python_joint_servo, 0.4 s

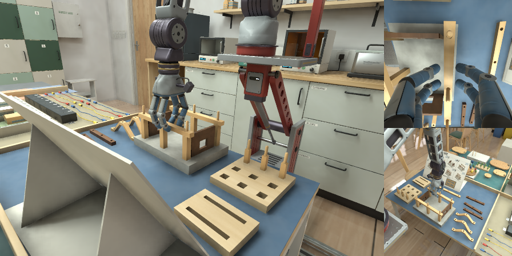R joints 1 54 113 1 13 -2, 662 -4 122, 0 0 -100, 100 1 0, 29, tips 18 -22 146, 18 23 147, -18 23 147, -18 -23 147. Torso joints 571. Base. Camera 1093 470 356, -70 -62 -36, -67 74 3
arm.servo_j([0.009, 0.938, 1.974, 0.009, 0.234, -0.027])
arm.gripper.move(0.029)
arm.move_thumb(0.018, -0.022, 0.146)
arm.move_index(0.018, 0.023, 0.147)
arm.move_middle(-0.018, 0.023, 0.147)
arm.move_ring(-0.018, -0.023, 0.147)
torso.move(0.571)
base.move(0.000, 0.000, 0.000)

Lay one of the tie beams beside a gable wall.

arm.servo_j([0.009, 0.901, 1.986, 0.008, 0.258, -0.027])
arm.gripper.move(0.028)
arm.move_index(0.018, 0.022, 0.147)
arm.move_ring(-0.018, -0.023, 0.146)
